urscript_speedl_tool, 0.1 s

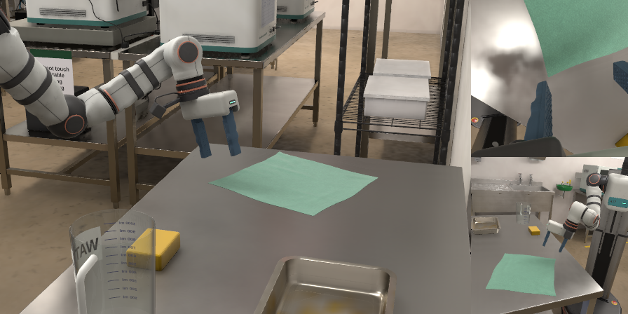R -57 458 1343, 23 96 -15, 73 -27 -63, 73. Camera 523, 0 33 94, 100 0 0

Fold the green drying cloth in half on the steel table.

speedl(in_tool([-0.003, -0.010, 0.046, 0.30, 0.06, 0.18]), a=5)
rq_move(166)
